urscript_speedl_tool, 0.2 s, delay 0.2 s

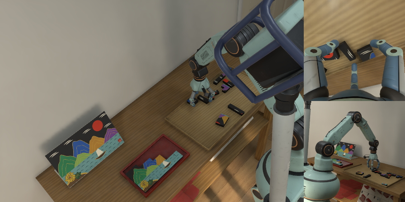R 97 1182 1096, 0 100 0, -96 0 28, 87, tips 0 -51 147, 45 26 147, -45 26 147. Base. Camera 1221, -10 73 68, 99 13 0

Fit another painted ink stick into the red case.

speedl(in_tool([0.001, 0.001, 0.018, 0.00, 0.00, 0.00]), a=5)
rq_move(98)
set_thumb([0.000, 0.000, 0.000])
set_index([0.000, 0.000, 0.000])
set_middle([0.000, 0.000, 0.000])
set_base([0.000, 0.000, 0.00])
